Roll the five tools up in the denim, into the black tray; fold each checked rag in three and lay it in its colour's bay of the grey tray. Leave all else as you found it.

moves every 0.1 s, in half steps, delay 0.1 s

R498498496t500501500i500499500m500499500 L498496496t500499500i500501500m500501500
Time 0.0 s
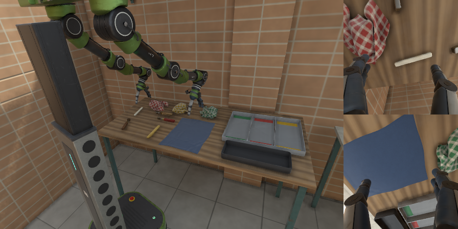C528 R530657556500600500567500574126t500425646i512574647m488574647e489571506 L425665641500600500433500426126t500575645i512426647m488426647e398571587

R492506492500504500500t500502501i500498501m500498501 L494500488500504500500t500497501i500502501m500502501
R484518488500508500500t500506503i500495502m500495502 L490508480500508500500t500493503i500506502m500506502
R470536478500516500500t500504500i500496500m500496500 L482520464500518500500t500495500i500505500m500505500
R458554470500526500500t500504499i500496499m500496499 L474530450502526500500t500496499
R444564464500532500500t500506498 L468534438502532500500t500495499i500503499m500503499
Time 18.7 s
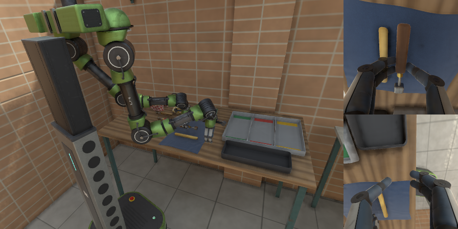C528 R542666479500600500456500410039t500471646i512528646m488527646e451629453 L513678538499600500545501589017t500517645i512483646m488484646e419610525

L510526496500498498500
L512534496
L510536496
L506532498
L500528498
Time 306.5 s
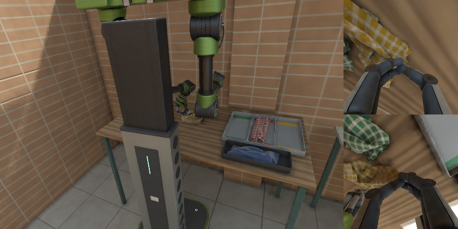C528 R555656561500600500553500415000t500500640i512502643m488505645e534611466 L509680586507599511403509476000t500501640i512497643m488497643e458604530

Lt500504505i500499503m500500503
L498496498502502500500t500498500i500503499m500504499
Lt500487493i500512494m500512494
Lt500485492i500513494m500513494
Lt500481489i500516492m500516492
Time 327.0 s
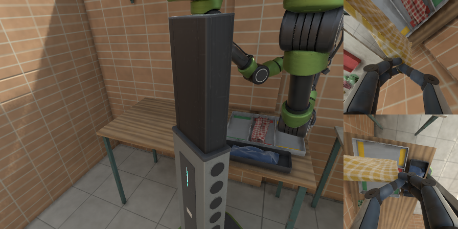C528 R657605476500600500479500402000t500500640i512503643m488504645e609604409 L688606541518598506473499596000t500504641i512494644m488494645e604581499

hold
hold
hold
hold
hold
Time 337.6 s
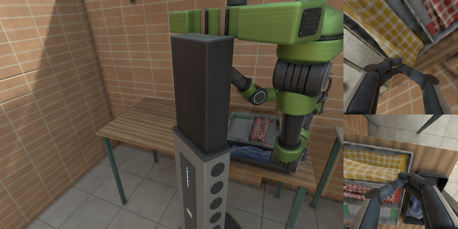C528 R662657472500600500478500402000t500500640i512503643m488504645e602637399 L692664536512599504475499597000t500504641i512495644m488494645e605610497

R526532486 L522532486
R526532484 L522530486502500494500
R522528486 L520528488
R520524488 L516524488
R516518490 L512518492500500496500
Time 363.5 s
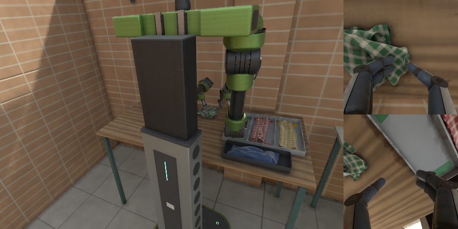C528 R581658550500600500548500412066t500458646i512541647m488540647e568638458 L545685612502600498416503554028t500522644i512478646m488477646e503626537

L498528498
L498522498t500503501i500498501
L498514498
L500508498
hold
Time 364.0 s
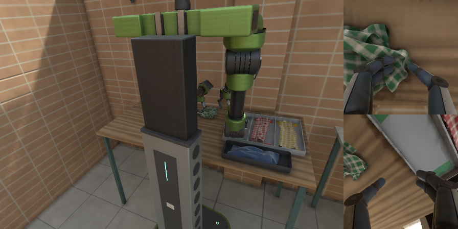C528 R581658550500600500548500412066t500458646i512541647m488540647e568638458 L545689612502600499416503554031t500524645i512477646m488476647e503626537

L498508498
L498508498t500501501
Li500499501
Lm500499500
Lt500499500i500501500m500502500
Lt500495498i500504499m500505499
Lt500491497i500507498m500507498
Li500506499
Lt500491497i500508498m500508498
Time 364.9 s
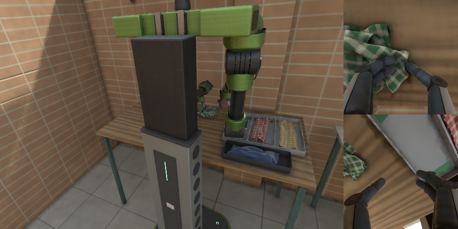C528 R581658550500600500548500412066t500458646i512541647m488540647e568638458 L545690612502600498416503554020t500518643i512481645m488481645e504626537

Lt500493498m500507499
Lt500491497i500508498m500508498
Lt500494499i500505500
Lt500494499i500505500m500505499
Lt500498500m500503500
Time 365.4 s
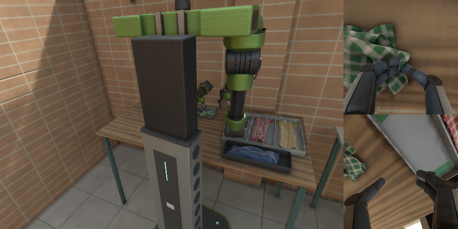C528 R581658550500600500548500412066t500458646i512541647m488540647e568638458 L545690612502600498416503554000t500507640i512490643m488490643e503626537

Lt500498500i500503500m500503500
Li500502501m500502501
Lt500496500i500504500m500504500
Lt500496499
Lt500492497i500507498m500508498
hold
Lt500489495i500510497m500510496
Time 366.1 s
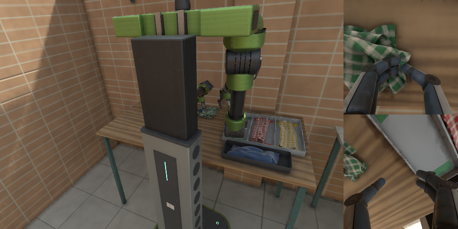C528 R581658550500600500548500412066t500458646i512541647m488540647e568638458 L545690612502600498416503554000t500506641i512492644m488493644e503626537

Lt500489495m500510496
L498502498t500486493i500513495m500513495
Lt500485492i500514494m500514494
L498500498
Lt500485492
hold
Li500514494
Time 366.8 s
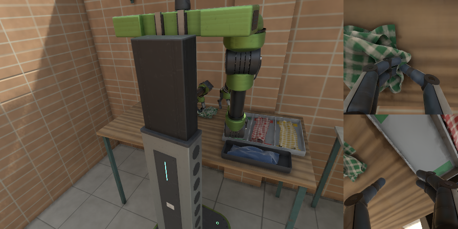C528 R581658550500600500548500412066t500458646i512541647m488540647e568638458 L545690612502600498416503554000t500505641i512493644m488494644e503626537

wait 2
L496494498
L494484498502500500500
L492472498502502500500
L490460498504502500500
L488452498504504500500
L488448498
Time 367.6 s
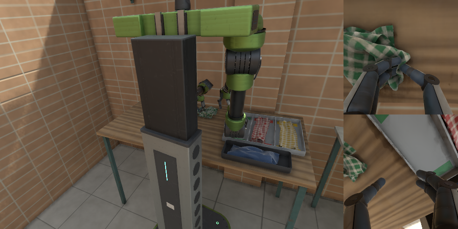C528 R581658550500600500548500412066t500458646i512541647m488540647e568638458 L544687612502600499416502554000t500505641i512493644m488494644e502627536

L488448498504504500500
L490450500
L490458498
L492466498502502500500
L494478498
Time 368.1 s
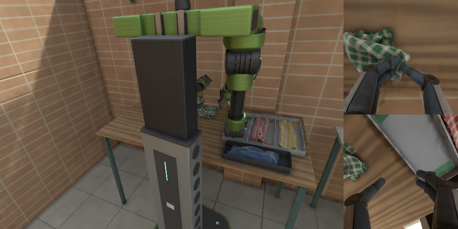C528 R581658550500600500548500412066t500458646i512541647m488540647e568638458 L542676612502600502417501556000t500505641i512493644m488494644e501629534

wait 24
Lm500514494
hold
Lm500514493
hold
Li500515494
hold
hold
Lt500484492i500515493
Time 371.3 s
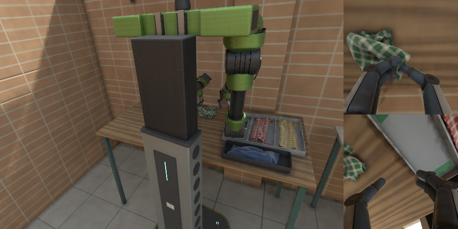C528 R581658550500600500548500412066t500458646i512541647m488540647e568638458 L541674612503600502418501557000t500505642i512493645m488494645e500629534

Lm500514493
hold
Lt500484491
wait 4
L492486496502502500500
L486472494504504498500
L474454492508506496500
L466438492512508496500
L460430492512508496500
L458426492514510496500
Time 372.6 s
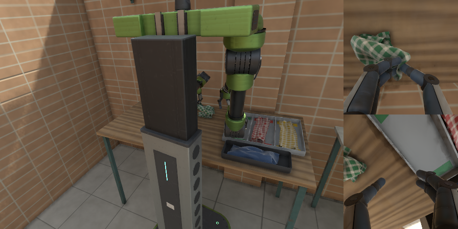C528 R581658550500600500548500412066t500458646i512541647m488540647e568638458 L538669611504600506419500559000t500505642i512493645m488494645e498631531

L456426492514510496500
L456426490514510496500
L454428488512510496500
L454428486512510496500
L452430484512510498500
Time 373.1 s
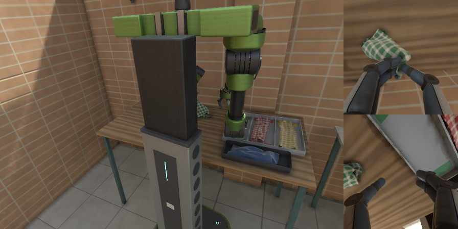C528 R581658550500600500548500412066t500458646i512541647m488540647e568638458 L530654610508599515423497564000t500505642i512493645m488494645e492634526

L452428482512510498500
L452430482512510498500
L452430482512510496500
L452430482514510496500
L452430482514510498500
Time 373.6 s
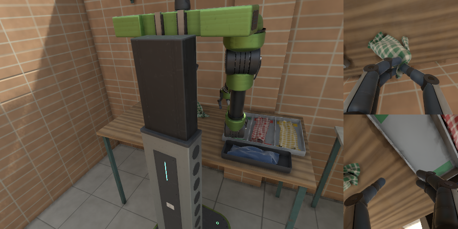C528 R581658550500600500548500412066t500458646i512541647m488540647e568638458 L521640607512597522428493569000t500505642i512493645m488494645e488636523

L456436482512508498500
L464444484510508498500
L472456486508506498500
L478466490
L486478494504502500500
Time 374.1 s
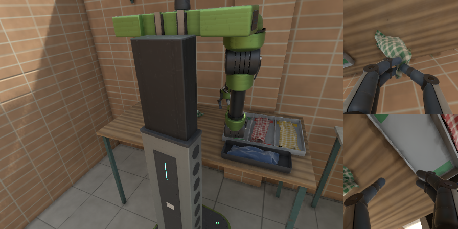C528 R581658550500600500548500412066t500458646i512541647m488540647e568638458 L513628605515595529432489572000t500505642i512493645m488494645e485637521

hold
hold
hold
hold
hold
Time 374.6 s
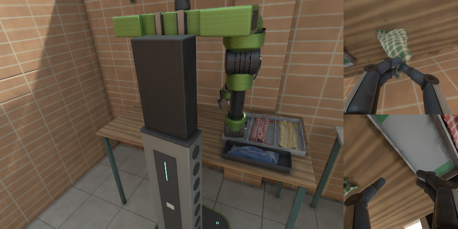C528 R581658550500600500548500412066t500458646i512541647m488540647e568638458 L511626604515594530432488573000t500505642i512493645m488494645e484637521

hold
hold
hold
hold
hold
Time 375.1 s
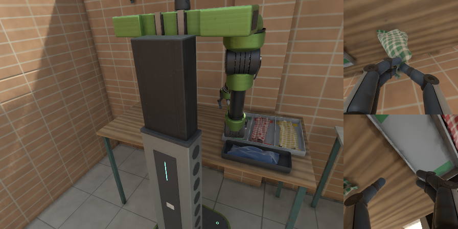C528 R581658550500600500548500412066t500458646i512541647m488540647e568638458 L511626604515594530432487573000t500505642i512493645m488494645e484637521

hold
hold
hold
hold
hold
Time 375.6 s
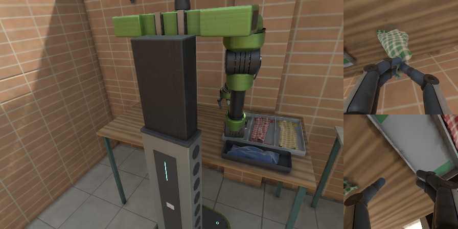C528 R581658550500600500548500412066t500458646i512541647m488540647e568638458 L511626604515594530432487573000t500505642i512493645m488494645e484637521

hold
hold
hold
hold
hold
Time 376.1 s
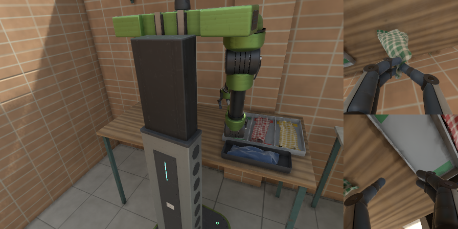C528 R581658550500600500548500412066t500458646i512541647m488540647e568638458 L511626604515594530432487573000t500505642i512493645m488494645e484637521

hold
hold
hold
hold
hold
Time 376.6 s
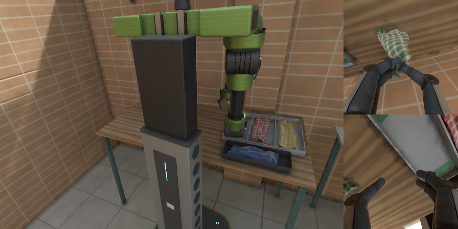C528 R581658550500600500548500412066t500458646i512541647m488540647e568638458 L511626604515594530432487573000t500505642i512493645m488494645e484637521

hold
hold
hold
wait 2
R500494498 L500494496
R500482498e500484502 L500484496e500484502
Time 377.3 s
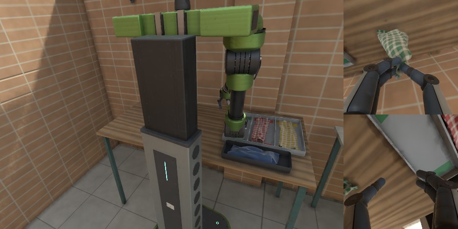C528 R581658550500600500548500412066t500458646i512541647m488540647e568638458 L511626604515594530432487573000t500505642i512493645m488494645e484637521

R500466498e500466502 L500466498e500466502
R500448498e500450502 L500448498e502450504
R498434498e502444506 L500434498e504442508
R498434496e502442504 L498434496e504442508
R498436498e502442504 L498436496e504442506
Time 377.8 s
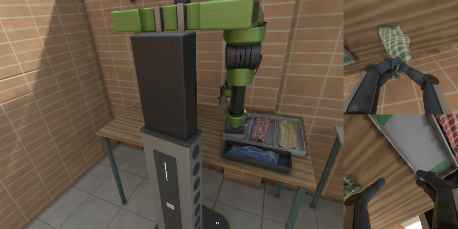C528 R581651550500600500548500412066t500458646i512541647m488540647e568631459 L511619604515594530432488573000t500505642i512493645m488494645e485630522

R500442498e500444502 L500442498e502442502
R500442498e500442502 L500442498e502442502
R500444498e500442502 L500442498e500442502
R500442498e500442502 L500440496e500442502
R500444498e500442500 L500442496e500442500
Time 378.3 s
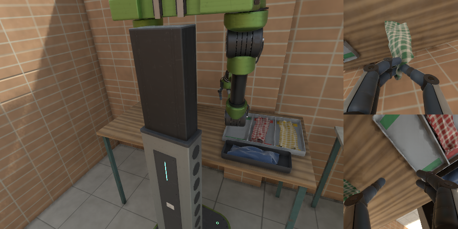C528 R580639550500600500548500412066t500458646i512541647m488540647e568620459 L511607604515594530432488573000t500505642i512493645m488494645e485619522

R500452498e500444498 L500452498e496444494
R500468498e500456496 L498468498e496458492
hold
hold
hold
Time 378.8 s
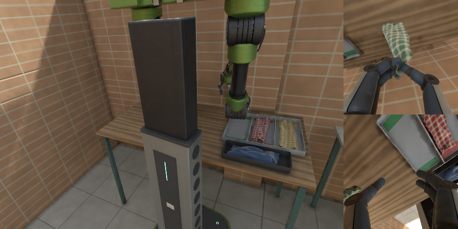C528 R581631550500600500548500412066t500458646i512541647m488540647e568610458 L511599604515594530432488573000t500505642i512493645m488494645e484610521

R500496498 L500496498
hold
hold
hold
hold
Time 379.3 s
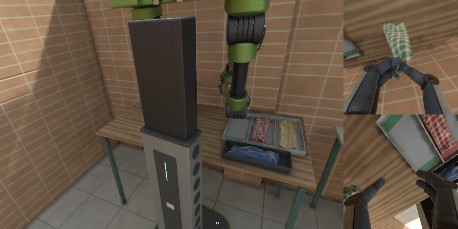C528 R581631550500600500548500412066t500458646i512541647m488540647e568610458 L511598604515594530432488573000t500505642i512493645m488494645e484609521

hold
hold
hold
hold
hold
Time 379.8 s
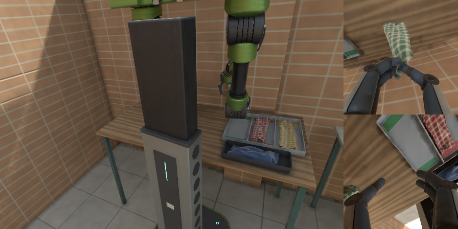C528 R581631550500600500548500412066t500458646i512541647m488540647e568610458 L511598604515594530432487573000t500505642i512493645m488494645e484609521

hold
hold
hold
hold
hold
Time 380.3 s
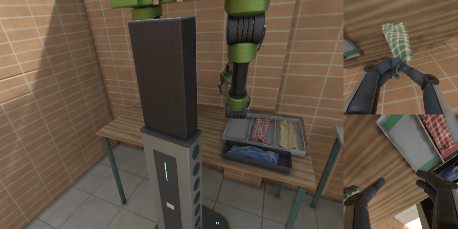C528 R581631550500600500548500412066t500458646i512541647m488540647e568610458 L511598604515594530432487573000t500505642i512493645m488494645e484609521

hold
hold
hold
hold
hold
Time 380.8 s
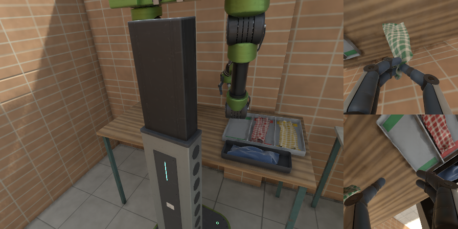C528 R581631550500600500548500412066t500458646i512541647m488540647e568610458 L511598604515594530432487573000t500505642i512493645m488494645e484609521

hold
hold
hold
hold
hold
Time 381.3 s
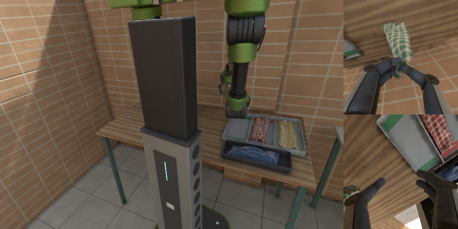C528 R581631550500600500548500412066t500458646i512541647m488540647e568610458 L511598604515594530432487573000t500505642i512493645m488494645e484609521

hold
hold
hold
hold
hold
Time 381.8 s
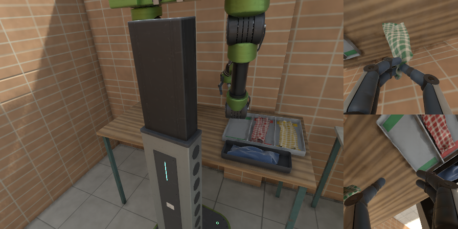C528 R581631550500600500548500412066t500458646i512541647m488540647e568610458 L511598604515594530432487573000t500505642i512493645m488494645e484609521

hold
hold
hold
hold
hold
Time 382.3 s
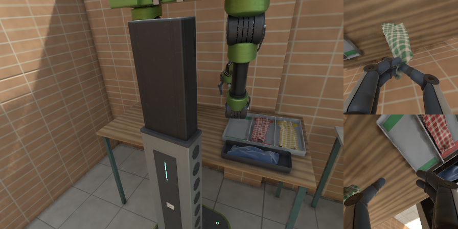C528 R581631550500600500548500412066t500458646i512541647m488540647e568610458 L511598604515594530432487573000t500505642i512493645m488494645e484609521

hold
hold
hold
hold
hold
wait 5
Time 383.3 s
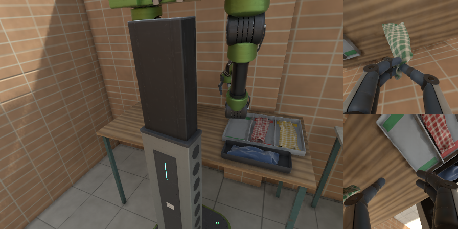C528 R581631550500600500548500412066t500458646i512541647m488540647e568610458 L511598604515594530432487573000t500505642i512493645m488494645e484609521

hold
hold
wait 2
R498500492 L506498492
R498504486500498500500t500501500i500499500m500499500 L514498486500502498500
R496508478500496500500 L524498478500502496500
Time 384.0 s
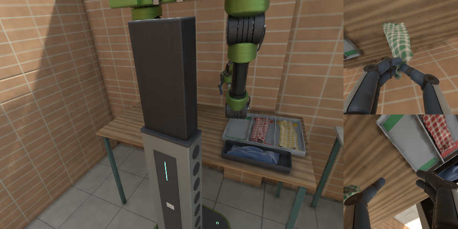C528 R581631550500600500548500412066t500458646i512541647m488540647e568610458 L511598604515594530432488573000t500505642i512493645m488494645e484609521

R496512472500494500500m500500499 L534498470502502494500
R494516464500492500500t500504500i500497500m500497500 L544498460502502492500
R494518458500490500500t500503500m500498500 L552498454502502492500
R494520456500490500500t500504500i500496500m500496500 L558498450502504492500
R494522454500490500500t500502500i500498500m500498500 L560498448502504490500
